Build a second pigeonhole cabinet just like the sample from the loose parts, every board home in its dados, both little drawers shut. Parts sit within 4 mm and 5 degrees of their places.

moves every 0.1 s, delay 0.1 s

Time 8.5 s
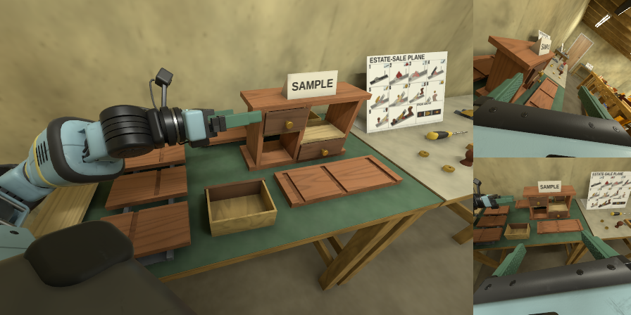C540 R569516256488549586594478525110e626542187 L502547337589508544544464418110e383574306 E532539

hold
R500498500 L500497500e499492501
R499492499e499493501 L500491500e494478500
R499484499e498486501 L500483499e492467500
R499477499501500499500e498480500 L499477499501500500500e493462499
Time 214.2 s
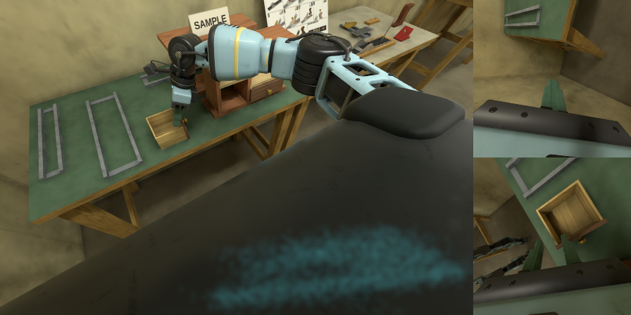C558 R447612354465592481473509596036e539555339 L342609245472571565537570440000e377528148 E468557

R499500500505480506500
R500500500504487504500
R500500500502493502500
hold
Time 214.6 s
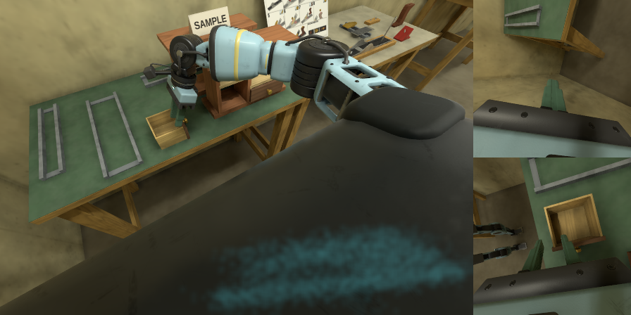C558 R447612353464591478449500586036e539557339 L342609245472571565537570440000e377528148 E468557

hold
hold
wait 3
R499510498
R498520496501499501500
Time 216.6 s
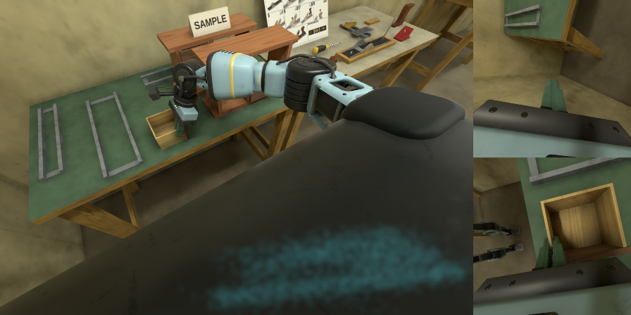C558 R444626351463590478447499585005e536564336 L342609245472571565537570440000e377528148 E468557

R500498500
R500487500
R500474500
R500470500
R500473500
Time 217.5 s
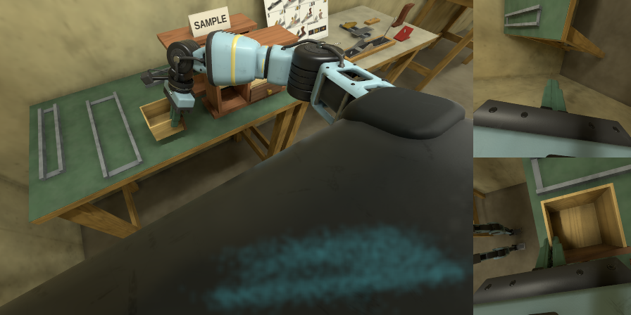C558 R445614351463591478447499585005e537558338 L342609245472571565537570440000e377528148 E468557

hold
R505499498500504501500
R511498496500509502500e522496505
R517496495501514502500
R521494493501517502500
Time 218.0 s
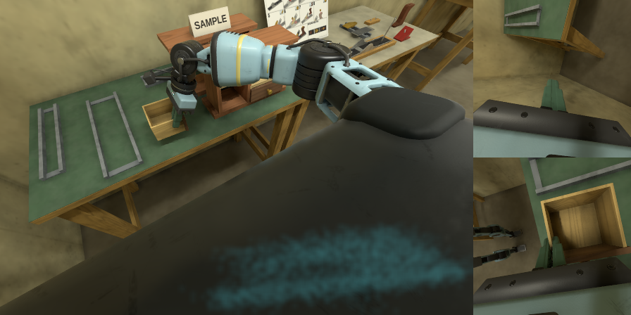C558 R447614350461590481453499588005e542558339 L342609245472571565537570440000e378528148 E468557

R523494492500517503500
R523495492500517503500
R523495492500518503500
R523495493500518503500
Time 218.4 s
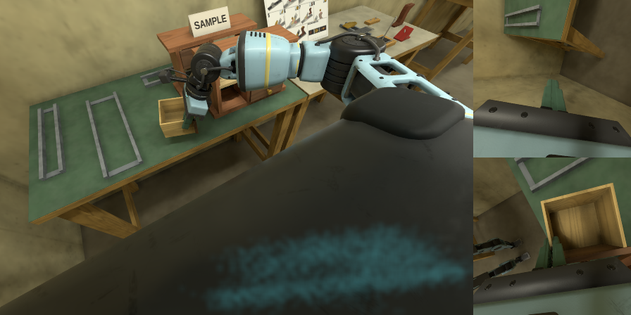C558 R456611347454589492477496597005e558555340 L342609244472571565537570440000e377527148 E468557

R523495493500518502500
R523495493500518502500
R522494494500518503500
R522494495500518503500
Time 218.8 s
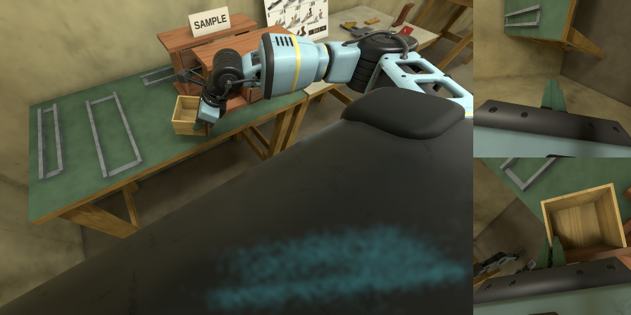C558 R466609344450587506504496600005e570554339 L342609244472571565537570440000e378527148 E468557

R521493497500518502500
R522493498500519501500
R522492500499519501500
R523491502499518501500e515494495
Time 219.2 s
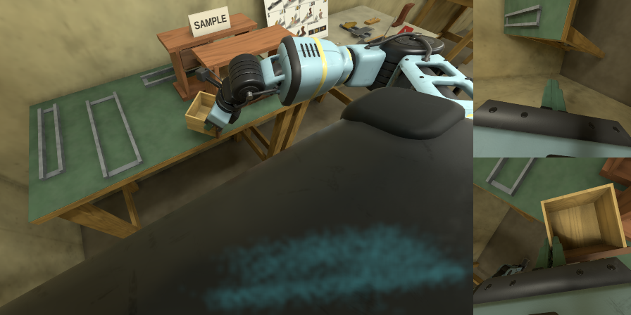C558 R476606343451585519531497595005e580554336 L342609244472571565537570440000e377527148 E468557

R524489506500518500500e514492496
R525487511500518500500e514493495
R525485518500518500500e515493494
R524483524501518501500e513492494
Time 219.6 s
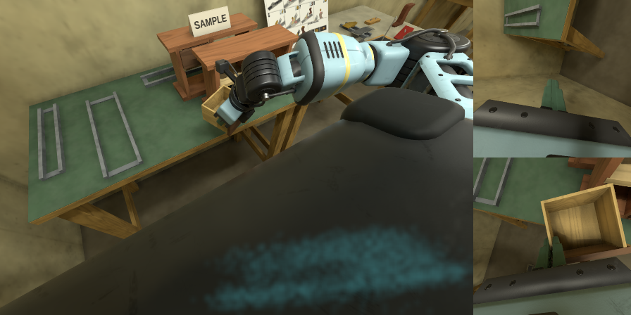C558 R486601345457585531556499583005e587551334 L342609244472571565537570440000e378527148 E468557

R521484530502518501500
R518487533501517501500
R513489530501514502500
R508493522501510501500
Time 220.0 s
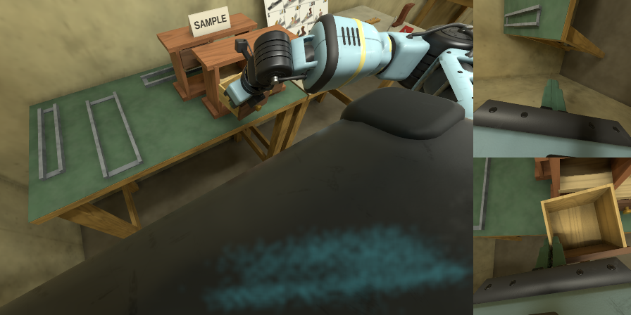C558 R495595357465584542576499565005e592549332 L342609244472571565537570440000e378527148 E468557

R503496511501505500500
hold
R500500500
hold
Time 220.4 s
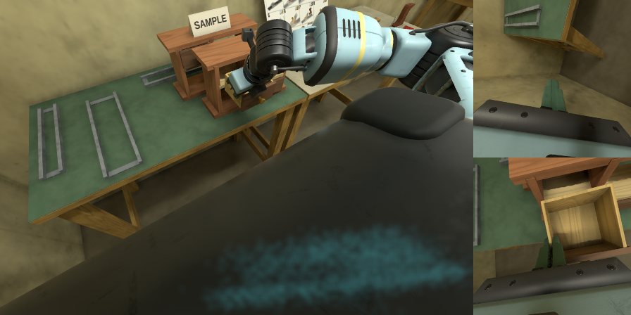C558 R497593363468583546582500557005e592548332 L342609244472571565537570440000e378527148 E468557

hold
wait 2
R494498505
R490498510
R490498510
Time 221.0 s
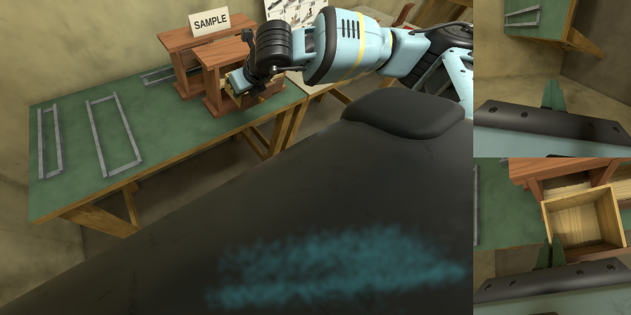C558 R496593364468583545582500558005e591548333 L342609244472571565537570440000e377527148 E468557

R495498507
R500498505
R505499505
R503500504501502501500
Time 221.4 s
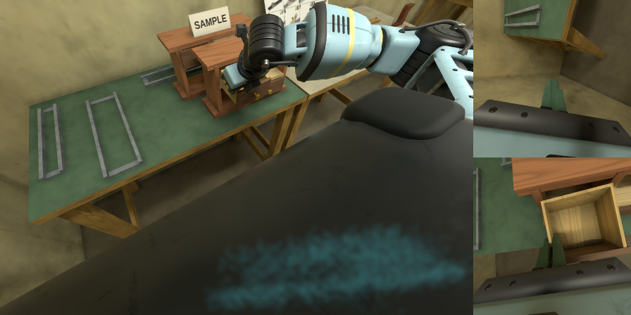C558 R494592368468583545582500558005e588549334 L342609244472571565537570440000e378527148 E468557

R498500503500504501500
R495499503500505500500
R495499503500505500500
R497501501500503501500
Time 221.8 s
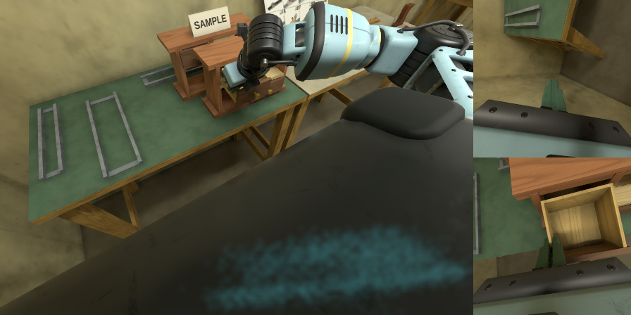C558 R493593369470583547584500554005e587549334 L342609244472571565537570440000e378527148 E468557

R499504500
R499502501498500499500
R498499503496499498500
R496497506494499497500e490493504
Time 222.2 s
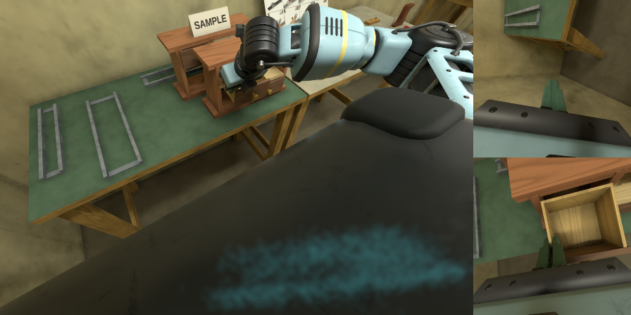C558 R492593370471583547586501552005e585549335 L342609245472571565537570440000e377527148 E468557

R495496507493500496500e487492505
R496498505
hold
hold
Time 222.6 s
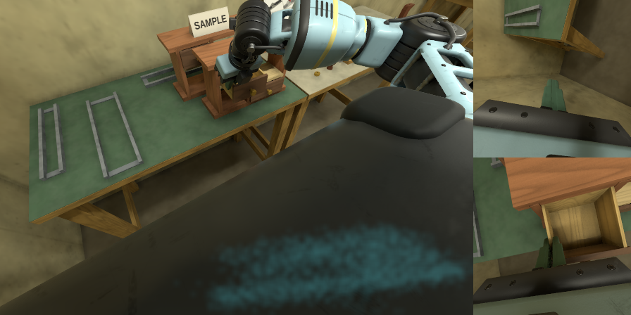C558 R491592372475588541586501552005e581547337 L342610245472571565537570440000e377528148 E468557

hold
R500500501499500500500
hold
R500500500
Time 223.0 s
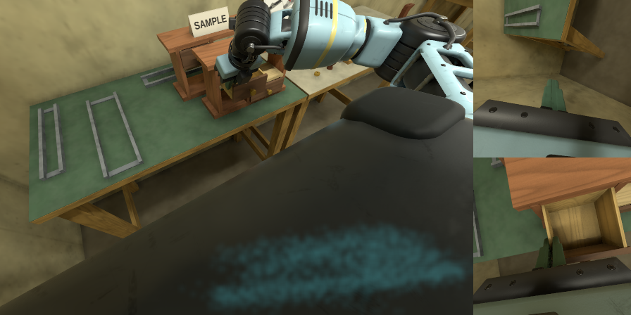C558 R491592372475588540586501552005e581547337 L342610245472571565537570440000e377528148 E468557

hold
hold
R497500505498500499500
R494499510497500498500
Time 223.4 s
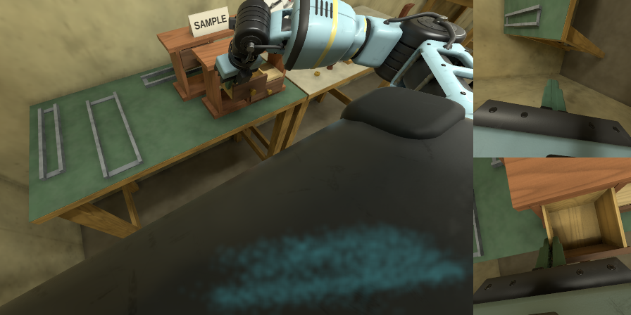C558 R491592372475588540585501552005e581547337 L342609245472571565537570440000e377528148 E468557

R492499513497500498500
R491499515498500499500
R492500513
R494500510
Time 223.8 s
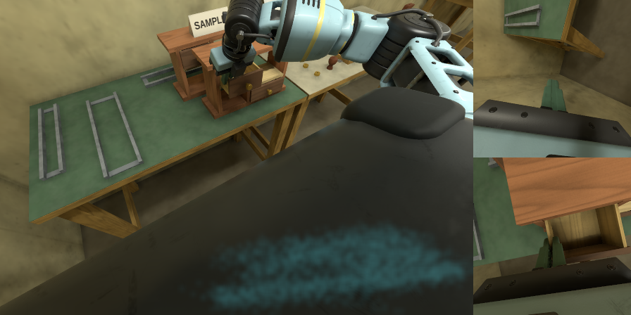C558 R487591378477590537586500552005e575547339 L342610245472571565537570440000e377528148 E468557

R497500506
hold
hold
hold
R500501500499500500524
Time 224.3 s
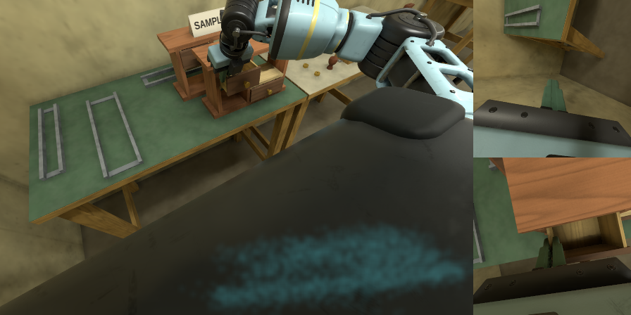C558 R486591380477590537586500552005e573547339 L342609245472571565537570440000e377528148 E468557

hold
hold
R500500500
hold
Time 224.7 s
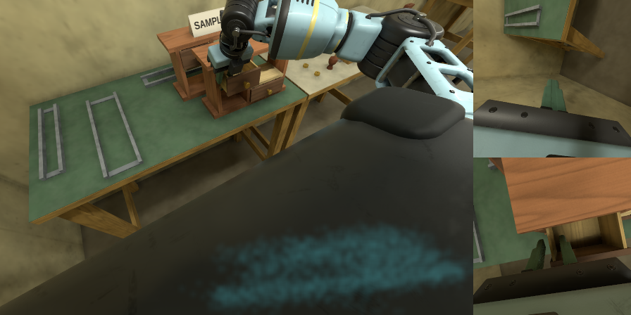C558 R486591380477590536586501552029e573547339 L342609245472571565537570440000e377528148 E468557

hold
R500493500
R500482500
R506475496501500501491
R517476488503500502500
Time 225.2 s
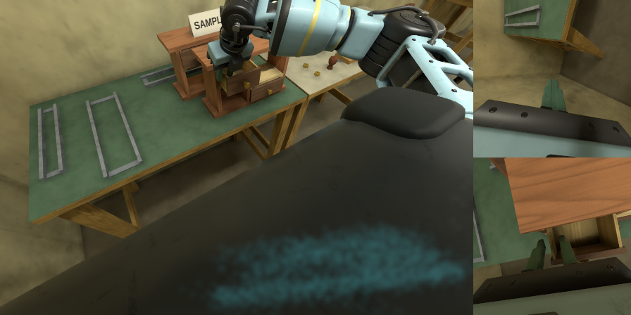C558 R486588380477590536586501552029e573545339 L342609245472571565537570440000e377528148 E468557

R530483481505500503487
R538493476506500503500
R537508479506500503493e544501481
R529523488504500502500
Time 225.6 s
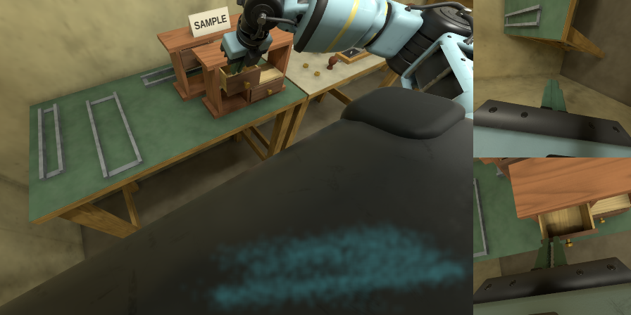C558 R497580373474587542586501552007e587544335 L342609245472571565537570440000e377528148 E468557

R518532500
R508532509
R499523516500500500500
R491509521
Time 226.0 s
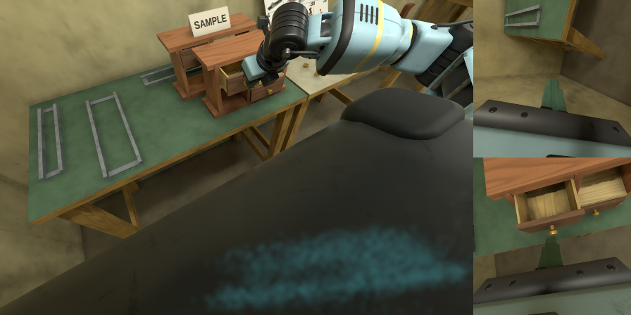C558 R506591371472585545586501552000e597547329 L342609244472571565537570440000e378527148 E468557

R487500524
R486498522
R489499517
R493499511
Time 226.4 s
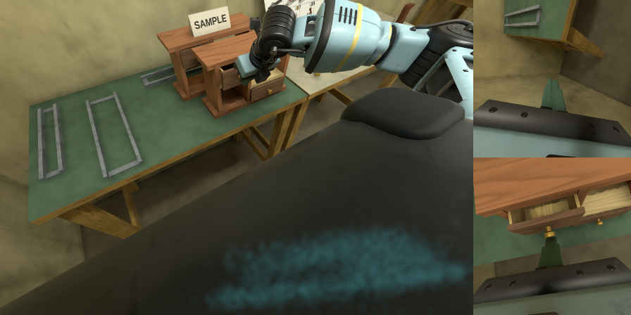C558 R502594380472585545585501552000e591548333 L342609244472571565537570440000e378527148 E468557

R496500507
R498500503
hold
hold
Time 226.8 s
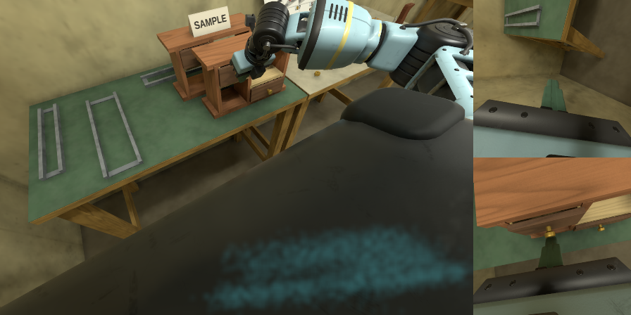C558 R500594383472585545585500552000e588548334 L342609244472571565537570440000e378527148 E468557

hold
R504495494500500501514
R510490486500500501518
R519486478e522491489
R528485476500500500514e529490484
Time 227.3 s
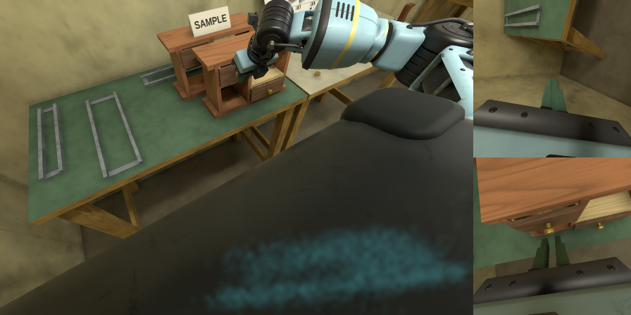C558 R502591380471585545585501552018e591548332 L342609244472571565537570440000e378527148 E468557

R537488483e534492479
R543493491500500499512
R545496497
R543496499500500500506
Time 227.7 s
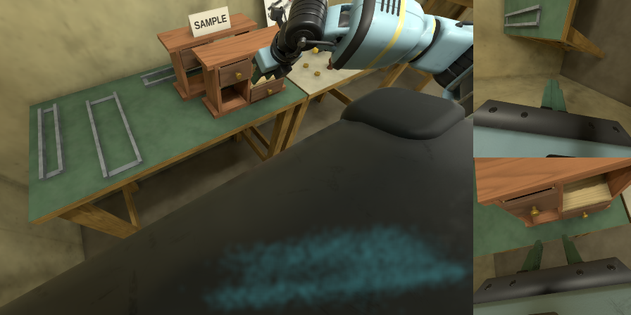C558 R516586373472584546585500552044e605544324 L342609244472571565537570440000e378527148 E468557

R534498499
R523499499
R511499500
hold
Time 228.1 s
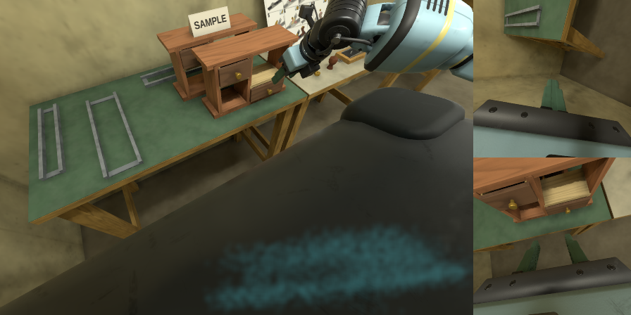C558 R531585373472584546585500552050e616543314 L342609244472571565537570440000e377527148 E468557

hold
hold
hold
L500500500500500500540
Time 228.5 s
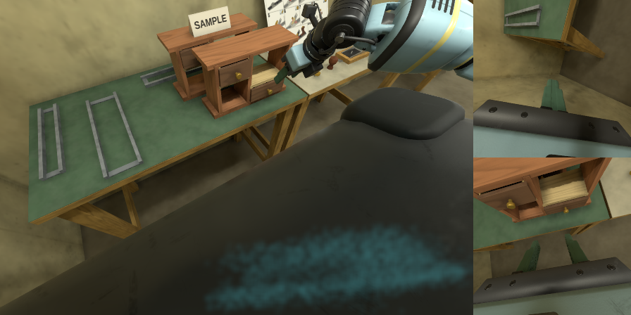C558 R532585373472584546585500552050e617543313 L342609244472571565537570440000e378527148 E468557

L500500500500500500540
L500500500500500500540
L500500500500500500540
L500500500500500500527
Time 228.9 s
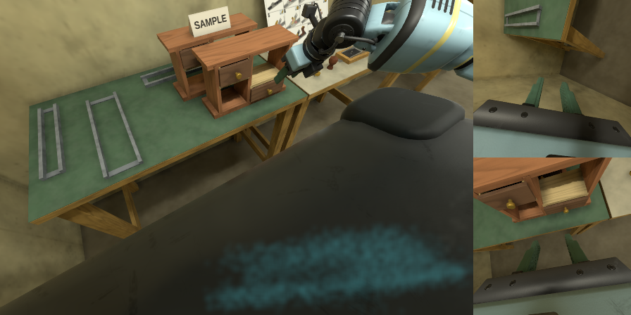C558 R532585373472584546586500552050e617543313 L342609244472571565537570440040e378527148 E468557

hold
hold
hold
hold
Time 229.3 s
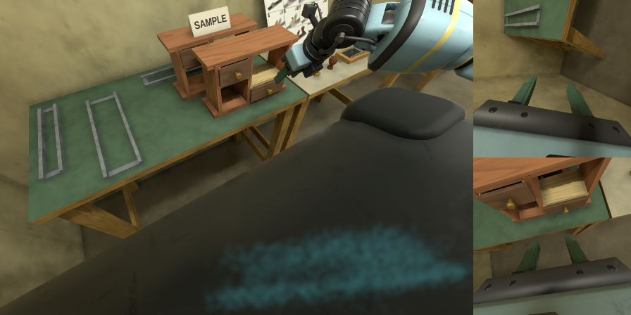C558 R532585373472584546586500552050e617543313 L342609244472571565537570440060e378527148 E468557

hold
hold
hold
hold
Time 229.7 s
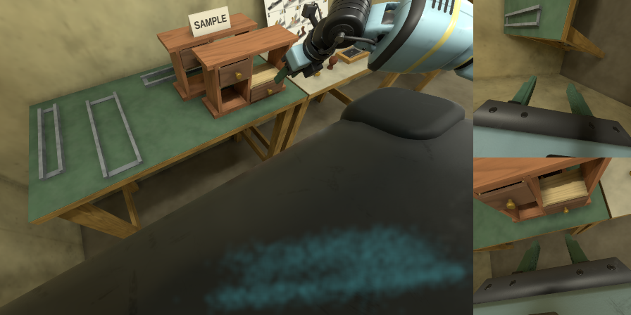C558 R532585373472584546586500552050e617543313 L342609244472571565537570440060e378527148 E468557

hold
hold
hold
hold
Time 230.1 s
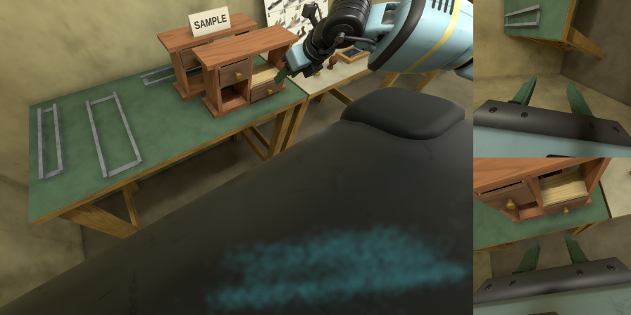C558 R532585373472584546586500552050e617543313 L342609244472571565537570440060e378527148 E468557

done
